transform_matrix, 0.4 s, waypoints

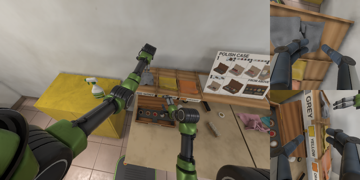R 506 -134 1171, 85 34 -41, 43 0 90, 52, tips 0 -35 145, 12 34 147, -12 34 147. L 788 11 1197, 5 -2 -100, 99 9 5, 30, tips 0 24 145, 12 -23 146, -12 -23 146. Base. Camera 108 10 1811, 59 9 -80, 14 -99 0
right matrix: -0.310 0.435 0.846 0.506 0.939 0.000 0.344 -0.134 0.150 0.901 -0.408 1.171; gripper: 0.052; thumb: 0.000 -0.035 0.145; index: 0.012 0.034 0.147; middle: -0.012 0.034 0.147
left matrix: -0.090 0.995 0.048 0.788 0.996 0.091 -0.018 0.011 -0.022 0.046 -0.999 1.197; gripper: 0.030; thumb: 0.000 0.024 0.145; index: 0.012 -0.023 0.146; middle: -0.012 -0.023 0.146
base: 0.000 0.000 0.000

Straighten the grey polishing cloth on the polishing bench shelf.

right matrix: -0.310 0.435 0.846 0.505 0.939 0.000 0.344 -0.134 0.150 0.901 -0.408 1.171; gripper: 0.053; thumb: 0.000 -0.036 0.145
left matrix: 0.003 1.000 0.005 0.793 1.000 -0.003 0.002 0.010 0.002 0.005 -1.000 1.194; middle: -0.012 -0.022 0.146
